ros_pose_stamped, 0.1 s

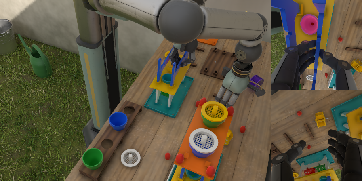R 546 -169 203, 0 0 -100, -34 -94 0, 52, tips 0 -36 145, 23 35 147, 0 35 147, -23 35 147. L 312 -38 200, -10 -1 -99, 99 0 -10, 2, tips 0 12 144, 23 -7 146, 0 -7 146, -23 -7 146. Base. Camera 530 -895 943, -31 62 -72, 90 44 -1
right_pose: {position: {x: 0.5465, y: -0.1695, z: 0.2029}, orientation: {x: 0.985, y: -0.174, z: 0.001, w: 0.001}}
right_gripper: {position: 0.0525}
right_thumb: {thumb_x: 0.0000, thumb_y: -0.0355, thumb_z: 0.1447}
right_index: {index_x: 0.0230, index_y: 0.0348, index_z: 0.1468}
right_middle: {middle_x: 0.0000, middle_y: 0.0347, middle_z: 0.1469}
right_ring: {ring_x: -0.0230, ring_y: 0.0347, ring_z: 0.1468}
left_pose: {position: {x: 0.3123, y: -0.0376, z: 0.2000}, orientation: {x: -0.705, y: -0.707, z: 0.039, w: 0.035}}
left_gripper: {position: 0.0015}
left_thumb: {thumb_x: 0.0000, thumb_y: 0.0119, thumb_z: 0.1437}
left_index: {index_x: 0.0230, index_y: -0.0072, index_z: 0.1462}
left_middle: {middle_x: 0.0000, middle_y: -0.0074, middle_z: 0.1462}
left_ring: {ring_x: -0.0230, ring_y: -0.0074, ring_z: 0.1463}
base: {forward: 0.0000, left: 0.0000, turn_left: 0.000}

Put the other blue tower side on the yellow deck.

right_pose: {position: {x: 0.5578, y: -0.1863, z: 0.1853}, orientation: {x: 0.989, y: -0.150, z: 0.003, w: 0.005}}
right_gripper: {position: 0.0528}
right_thumb: {thumb_x: 0.0000, thumb_y: -0.0358, thumb_z: 0.1444}
right_index: {index_x: 0.0230, index_y: 0.0355, index_z: 0.1463}
right_middle: {middle_x: 0.0000, middle_y: 0.0339, middle_z: 0.1463}
right_ring: {ring_x: -0.0230, ring_y: 0.0340, ring_z: 0.1462}
left_pose: {position: {x: 0.3121, y: -0.0371, z: 0.1984}, orientation: {x: -0.705, y: -0.707, z: 0.038, w: 0.035}}
left_gripper: {position: 0.0000}
left_thumb: {thumb_x: 0.0000, thumb_y: 0.0110, thumb_z: 0.1432}
left_index: {index_x: 0.0230, index_y: -0.0067, index_z: 0.1457}
left_middle: {middle_x: 0.0000, middle_y: -0.0069, middle_z: 0.1457}
left_ring: {ring_x: -0.0230, ring_y: -0.0069, ring_z: 0.1458}
base: {forward: 0.0001, left: 0.0000, turn_left: 0.000}
